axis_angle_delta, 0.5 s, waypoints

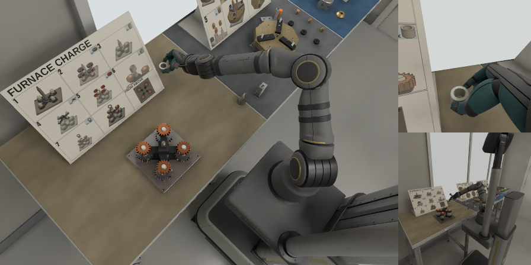R 659 -10 57, 42 48 -77, 75 -66 0, 15, tips 13 20 104, 12 58 105, 6 37 57. Base. Camera 192 429 912, 21 -36 -91, -73 -68 10

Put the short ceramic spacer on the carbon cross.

position: -10.1 5.0 6.3; rotation: 0.01 0.01 1.00 22.3; gripper: 0.0; thumb: 0.1 1.4 -0.3; index: 0.2 -1.4 -0.4; middle: 0.0 0.0 -0.3
base: 0.0 0.0 0.0
